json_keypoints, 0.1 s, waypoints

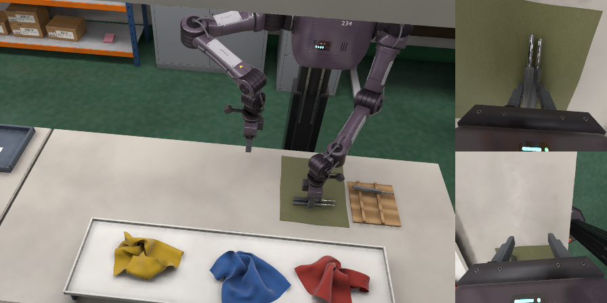R 378 -270 1003, 0 0 -100, -100 0 0, 70. L 488 -14 815, 1 0 -100, 100 3 1, 32. Base. Camera 1524 -283 2130, -69 -4 -72, -9 100 3
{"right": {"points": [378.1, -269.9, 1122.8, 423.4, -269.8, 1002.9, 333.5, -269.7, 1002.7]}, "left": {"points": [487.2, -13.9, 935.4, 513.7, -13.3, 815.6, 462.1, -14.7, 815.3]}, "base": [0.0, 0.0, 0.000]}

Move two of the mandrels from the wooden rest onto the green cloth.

{"right": {"points": [378.1, -269.8, 1123.0, 423.5, -270.1, 1003.1, 332.9, -269.7, 1003.0]}, "left": {"points": [487.0, -12.6, 934.5, 513.7, -12.3, 814.4, 459.5, -13.4, 814.6]}, "base": [0.1, 0.5, 0.000]}
